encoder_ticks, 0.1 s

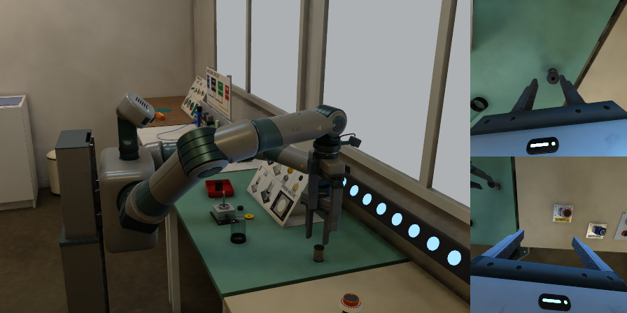R joints -21 133 28 85 129 -93 15, 540 -482 337, 0 0 -100, 0 -100 0, 128. L joints 101 -11 -102 50 -73 87 94, 678 -149 83, -1 1 -100, 56 -83 -1, 58. Torso joints 551. Base. Camera 38 -1575 890, 22 92 -31, 97 -23 0
1809,3561,2369,3021,3519,987,2222,128,3193,1922,890,2617,1219,3036,3113,58,551,0,0,2048

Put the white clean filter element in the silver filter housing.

1809,3562,2370,3021,3520,987,2223,128,3186,1894,888,2571,1214,3034,3097,58,551,0,0,2048
